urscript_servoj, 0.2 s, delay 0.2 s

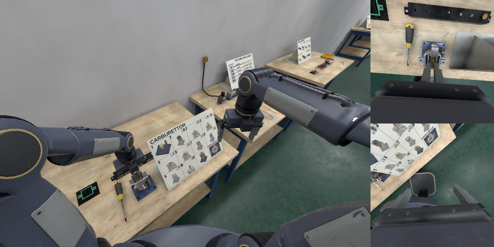R joints -2 6 14 95 -21 85 19, 391 -214 369, 0 0 -100, 0 -100 0, 110. L joints -35 23 -34 119 -11 43 44, 378 197 171, 0 0 -100, 55 -84 0, 8. Torso joints 593. Base. Camera 55 -5 771, 72 -4 -69, -6 -100 0
servoj([-0.0304, 0.1059, 0.2509, 1.6627, -0.3629, 1.4837, 0.3343]) # right
rq_move(0) # right
servoj([-0.6125, 0.3972, -0.5969, 2.0811, -0.1948, 0.7532, 0.7765]) # left
rq_move(237) # left
set_torso([0.593])
set_base([0.000, 0.000, 0.0000])

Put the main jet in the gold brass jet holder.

servoj([-0.6059, 0.4080, -0.5935, 2.0871, -0.1905, 0.7369, 0.7744]) # left
rq_move(255) # left
set_base([0.000, 0.000, 0.0004])
